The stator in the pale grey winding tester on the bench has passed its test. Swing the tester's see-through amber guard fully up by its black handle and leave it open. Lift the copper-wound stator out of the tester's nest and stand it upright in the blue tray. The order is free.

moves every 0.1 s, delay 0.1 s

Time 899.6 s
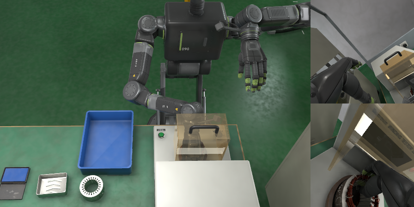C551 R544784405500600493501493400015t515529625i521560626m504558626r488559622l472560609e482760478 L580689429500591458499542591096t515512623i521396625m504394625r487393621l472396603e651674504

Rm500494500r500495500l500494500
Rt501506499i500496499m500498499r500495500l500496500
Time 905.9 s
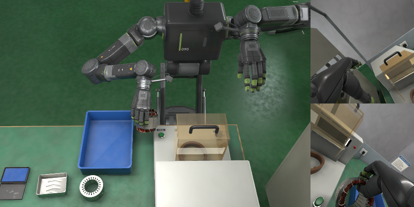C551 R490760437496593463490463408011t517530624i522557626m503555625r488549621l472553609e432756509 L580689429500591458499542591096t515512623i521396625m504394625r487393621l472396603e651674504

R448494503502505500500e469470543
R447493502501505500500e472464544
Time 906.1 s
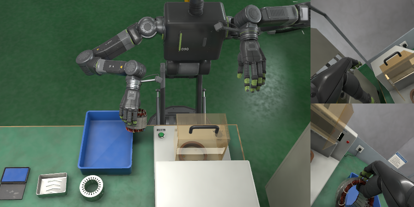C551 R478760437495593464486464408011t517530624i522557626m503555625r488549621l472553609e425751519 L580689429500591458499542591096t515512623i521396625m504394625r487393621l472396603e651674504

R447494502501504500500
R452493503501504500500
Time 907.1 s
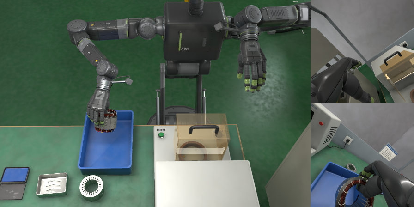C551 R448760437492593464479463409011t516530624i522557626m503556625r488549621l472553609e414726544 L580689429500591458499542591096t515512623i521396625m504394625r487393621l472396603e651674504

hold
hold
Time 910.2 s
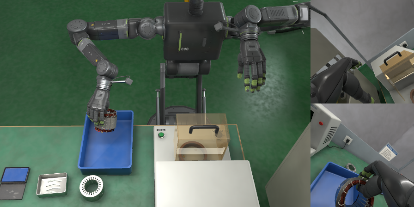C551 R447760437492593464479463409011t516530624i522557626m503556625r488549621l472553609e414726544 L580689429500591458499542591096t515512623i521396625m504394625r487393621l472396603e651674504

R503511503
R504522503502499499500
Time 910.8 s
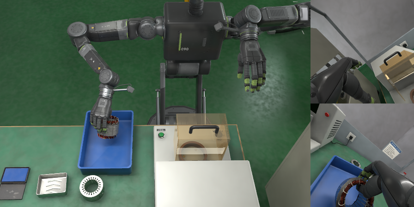C551 R449777437492593464480464409011t517530624i522557626m503556625r488549621l472553609e414731542 L580689429500591458499542591096t515512623i521396625m504394625r487393621l472396603e651674504

R501512500503500499500
R499506495507500499500
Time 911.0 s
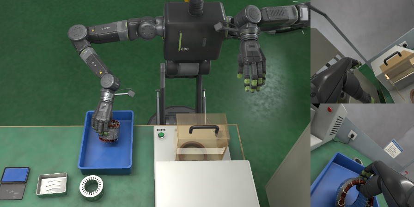C551 R449782437493593465480464409011t516530624i522557626m503556625r488549621l472553609e415734542 L580689429500591458499542591096t515512623i521396625m504394625r487393621l472396603e651674504

R498504491510500498500
R498502487511500497500
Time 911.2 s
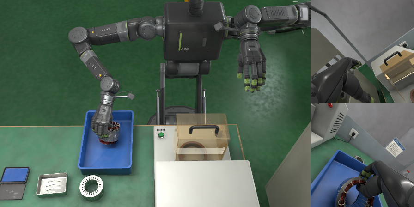C551 R449785436493594468479467408011t516530624i522557626m503556625r488549621l472553609e415736540 L580689429500591458499542591096t515512623i521396625m504394625r487393621l472396603e651674504

R499504487512500497500
R499506489512500497500
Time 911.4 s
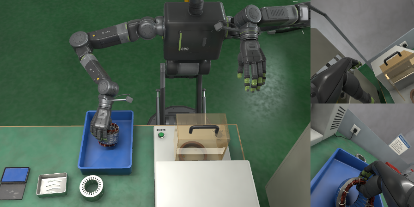C551 R448786433495597475479475406011t516531624i522557626m503556625r488549621l472553609e416740537 L580689429500591458499542591096t515512623i521396625m504394625r487393621l472396603e651674504

R499506491511500498500
R499506493510500498500
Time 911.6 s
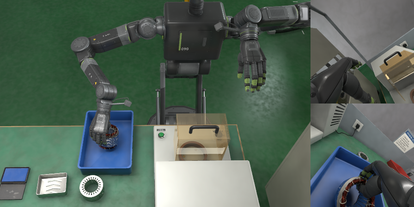C551 R447788430497599484478484404010t516531624i522557626m503556625r488549621l472553609e418744533 L580689429500591458499542591096t515512623i521396625m504394625r487393621l472396603e651674504

R500507494508500498500
R501510497t503533486i497481491m501490495r501497499
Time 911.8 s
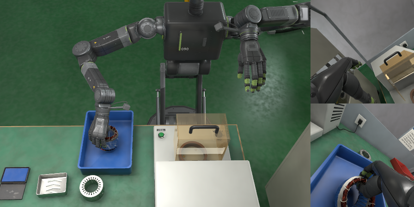C551 R447790429499600491478491403010t516532624i522558626m503556625r488550621l472553609e420747529 L580689429500591458499542591096t515512623i521396625m504394625r487393621l472396603e651674504

R502510499
R502505501t503530487i498479491m502488494r501495498
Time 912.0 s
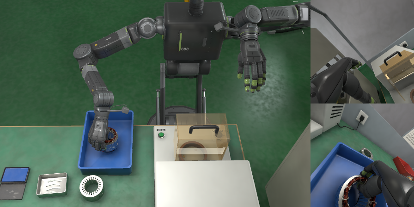C551 R447793427500600495478495403010t516533623i522559626m503557626r487551621l472553609e421749527 L580689429500591458499542591096t515512623i521396625m504394625r487393621l472396603e651674504

Ri501477490r501494497
hold
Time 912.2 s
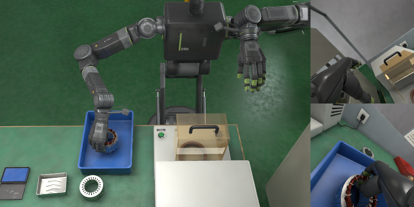C551 R447794427500600495478495402010t516533623i519560626m504557626r488551622l472553609e421750526 L580689429500591458499542591096t515512623i521396625m504394625r487393621l472396603e651674504

R502499502
R502501502499500501500t502525491i500482493m500490495r501495498
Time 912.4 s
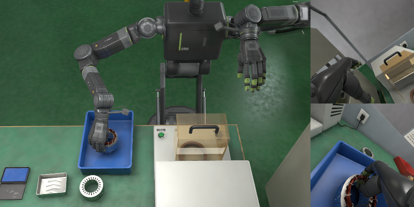C551 R447794427500600495478495403010t516533623i519559626m505557626r488551622l472553609e421750526 L580689429500591458499542591096t515512623i521396625m504394625r487393621l472396603e651674504

Rt500510497i500493498m500496498r500498499
R502500502t500499500i500501500m500501500r500501500
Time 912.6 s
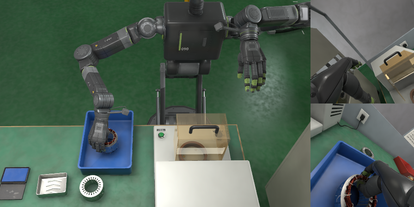C551 R447794427499600494479494402010t516533624i519559626m505557626r488551622l472553609e421750527 L580689429500591458499542591096t515512623i521396625m504394625r487393621l472396603e651674504

R502499502i500501500m500501500r500501500l500502500
Rt500498500i500502500m500502500r500502500l500503500
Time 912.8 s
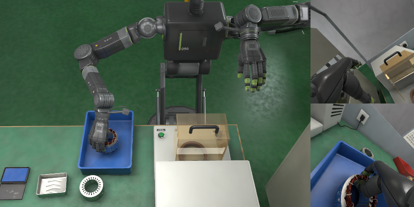C551 R447794427499600494479494403012t516532624i519560626m505558626r487552622l472553609e421750527 L580689429500591458499542591096t515512623i521396625m504394625r487393621l472396603e651674504

R501498502t500498500i500502500m500502500r500502500l500504500
R501496502t500495499i500505499m500506499r500506499l500506500
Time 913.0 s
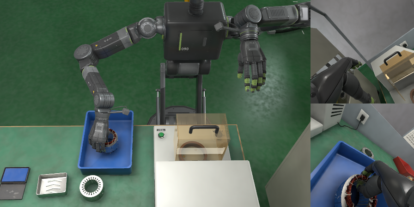C551 R447794427499600494479494403015t516531624i519562626m505560627r487553622l472554609e421750527 L580689429500591458499542591096t515512623i521396625m504394625r487393621l472396603e651674504

R501487501t500491500i500509499m500510499r499517499l500512500
R501477501t499487501i501513499m500513499r501521499l500517500
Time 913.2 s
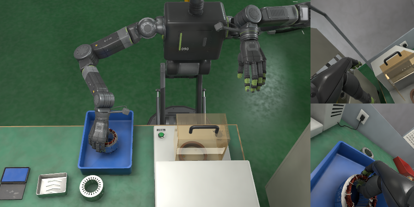C551 R447793427499600494478494403020t516529623i519565626m505563626r487557622l472559609e421749527 L580689429500591458499542591096t515512623i521396625m504394625r487393621l472396603e651674504

R501465502i501511500m500513500r501514500l500518500
R502456503499500500500t499500501i501500500m500501500r501503500l500507500
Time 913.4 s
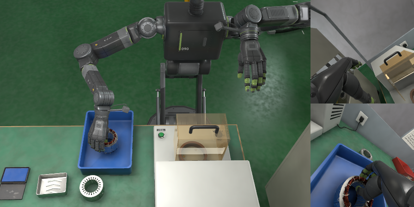C551 R447789427499600494478494403032t516523624i520571625m505569625r487568621l472566610e421748527 L580689429500591458499542591096t515512623i521396625m504394625r487393621l472396603e651674504

R503455512496500501500t500498500i501502500m500503500r500504500l500506500
R505458524493500502500t500500499i501500500m499500500r500503500l500502500
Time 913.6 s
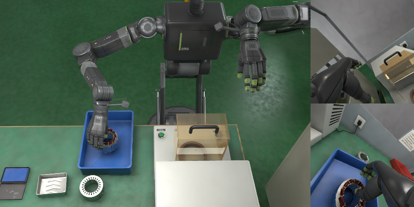C551 R447778428499600492478492403040t515519625i520574625m505574626r488573621l472575610e419743528 L580689429500591458499542591096t515512623i521396625m504394625r487393621l472396603e651674504

R506461531491500502500t500492500i500507500m499508500r500509500l501508500
R507465533490500502500t500499500i500501500m500501500r500501500l501501500
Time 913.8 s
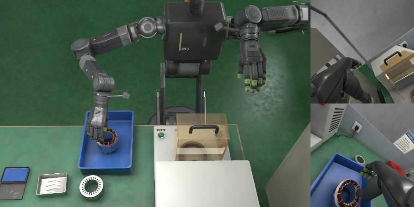C551 R448771432497599488478488403041t515519624i521575625m504575626r488576621l472577610e418740531 L580689429500591458499542591096t515512623i521396625m504394625r487393621l472396603e651674504

R507471529492500502500t500494500i500505500m500505500r500505500l500505499
R506478521494500501500t500491500i500509500m500508500r500508500l500509499
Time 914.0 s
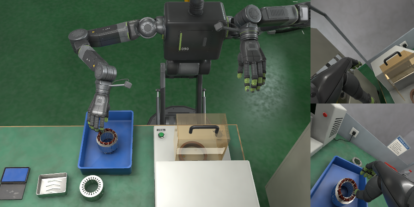C551 R449763439496598480479479405048t515515624i521578625m504579626r488579621l473581610e415732539 L580689429500591458499542591096t515512623i521396625m504394625r487393621l472396603e651674504

R504487511t500485500i500515500m500515500r500515500l500514498
Rt500483500i500516500m500517500r500517500l500515496
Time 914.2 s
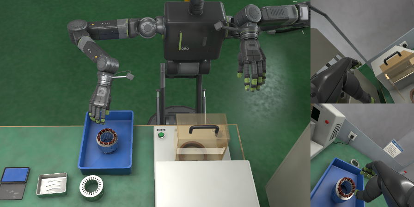C551 R450758445494597474479474406058t515510624i521584626m504583626r488584621l472587609e414723545 L580689429500591458499542591096t515512623i521396625m504394625r487393621l472396603e651674504

Rt500483499i500517499m500518499r500518500l500513494
R500499499500500500500t500486498i500513498m500515499r500511500
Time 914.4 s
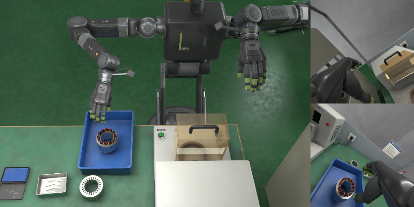C551 R451757445495597475479474406080t515499625i521595626m504595626r488595622l472596607e414723546 L580689429500591458499542591096t515512623i521396625m504394625r487393621l472396603e651674504

R501499500i500508499r500507500l500507496
Ri500504499m500504500r500504500l499505497
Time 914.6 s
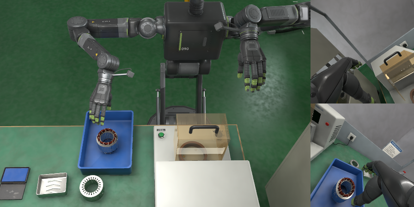C551 R450758444495597475479474406095t515492624i521602625m504603625r488603622l473599605e414723546 L580689429500591458499542591096t515512623i521396625m504394625r487393621l472396603e651674504

Rt500498500
hold
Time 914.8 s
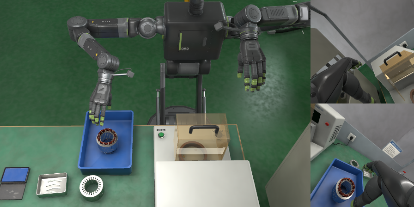C551 R451758445495597475479474406096t515488623i521605624m504607625r488606622l473601604e414723546 L580689429500591458499542591096t515512623i521396625m504394625r487393621l472396603e651674504

hold
R502499500
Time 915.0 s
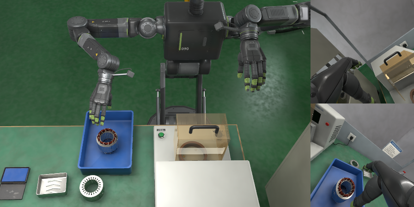C551 R451758445495597475479474406096t515487623i521603625m504607625r488607622l473601604e414723546 L580689429500591458499542591096t515512623i521396625m504394625r487393621l472396603e651674504

hold
R502498500
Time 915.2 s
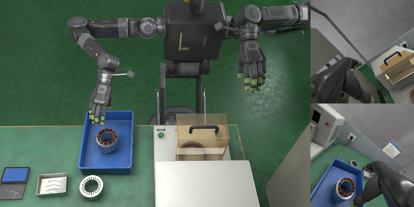C551 R451758445495597475479474406096t515487623i521603625m504607625r488607622l473601604e414723545 L580689429500591458499542591096t515512623i521396625m504394625r487393621l472396603e651674504

hold
hold
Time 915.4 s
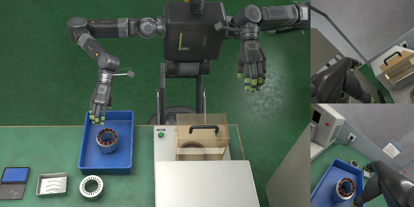C551 R451757445495597475479474406096t515488623i521603625m504607625r488607622l473601604e414723545 L580689429500591458499542591096t515512623i521396625m504394625r487393621l472396603e651674504

hold
hold
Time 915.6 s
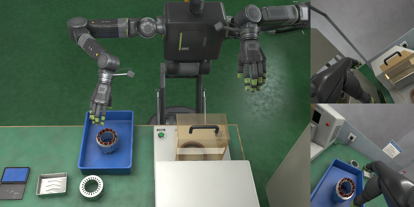C551 R451757445495597475479474406096t515488623i521603625m504607625r488607622l473601604e414723545 L580689429500591458499542591096t515512623i521396625m504394625r487393621l472396603e651674504

hold
hold
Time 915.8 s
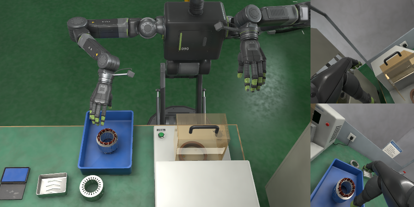C551 R451757445495597475479474406096t515488623i521603625m504607625r488607622l473601604e414723545 L580689429500591458499542591096t515512623i521396625m504394625r487393621l472396603e651674504

hold
hold
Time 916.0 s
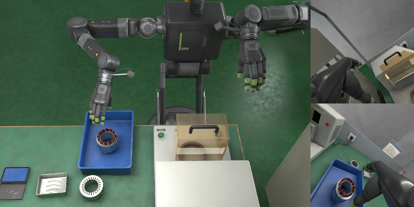C551 R451757445495597475479474406096t515488623i521603625m504607625r488607622l473601604e414723545 L580689429500591458499542591096t515512623i521396625m504394625r487393621l472396603e651674504

hold
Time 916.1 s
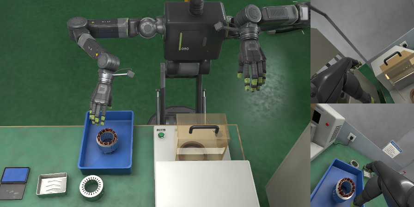C551 R451757445495597475479474406096t515488623i521603625m504607625r488607622l473601604e414723545 L580689429500591458499542591096t515512623i521396625m504394625r487393621l472396603e651674504

hold
hold
hold
R501499500
done
